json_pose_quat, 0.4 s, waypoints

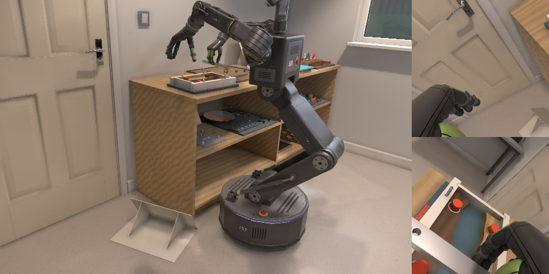R 446 -103 962, 0 0 -100, 34 94 0, 19, tips 15 30 124, 22 65 125, 6 65 125, -10 40 59, -20 38 54. L 283 432 1057, 0 0 -100, -100 0 0, 96, tips 15 12 123, 21 -106 124, 4 -106 125, -13 -107 122, -28 -104 102. Base. Camera -586 1580 1254, 50 -78 -37, -83 -55 3
{"right": {"position": [0.446, -0.103, 0.962], "rotation": [0.001, -0.171, -0.985, 0.002], "gripper": 0.019, "thumb": [0.015, 0.030, 0.124], "index": [0.022, 0.065, 0.125], "middle": [0.006, 0.065, 0.125], "ring": [-0.010, 0.040, 0.059], "little": [-0.020, 0.038, 0.054]}, "left": {"position": [0.283, 0.432, 1.057], "rotation": [0.001, -0.707, 0.708, 0.002], "gripper": 0.096, "thumb": [0.015, 0.012, 0.123], "index": [0.021, -0.106, 0.124], "middle": [0.004, -0.106, 0.125], "ring": [-0.013, -0.107, 0.122], "little": [-0.028, -0.104, 0.102]}, "base": [0.000, 0.000, 0.000]}

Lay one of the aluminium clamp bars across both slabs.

{"right": {"position": [0.447, -0.103, 0.949], "rotation": [0.001, -0.168, -0.986, 0.002], "gripper": 0.005, "thumb": [0.020, 0.071, 0.103], "index": [0.020, 0.042, 0.116], "middle": [0.005, 0.043, 0.114], "little": [-0.020, 0.038, 0.055]}}
